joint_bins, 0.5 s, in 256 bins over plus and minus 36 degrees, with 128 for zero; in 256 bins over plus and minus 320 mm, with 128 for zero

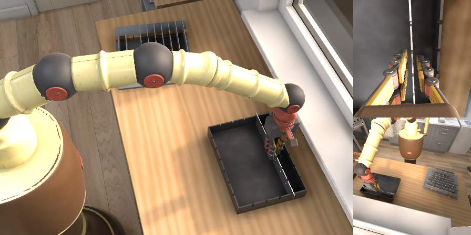R joints 16 66 11 45 0 58 -99, 810 -217 58, -1 0 -100, 99 -11 -1, 16. Torso joints 355. Base. Camera 274 -799 1284, 19 55 -81, 93 -37 -3

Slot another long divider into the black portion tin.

123 103 133 147 128 130 135 31 128 128 128 128
